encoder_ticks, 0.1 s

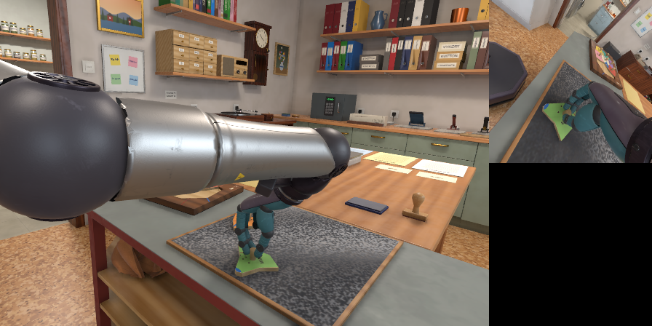R joints 85 101 87 71 -62 86 -96, 433 -308 39, 0 1 -100, 18 98 1, 7, tips 16 36 124, 24 57 125, 6 58 125, -10 40 60, -21 40 54. Torso joints 689. Camera -14 -565 330, 82 53 -24, 55 -83 5
3020,3200,3036,2857,1338,3032,951,7,16,36,124,24,57,125,6,58,125,-10,40,60,-21,40,54,689

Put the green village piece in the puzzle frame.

3020,3200,3036,2857,1338,3032,951,0,16,42,123,23,54,124,6,55,124,-10,42,57,-21,41,53,689
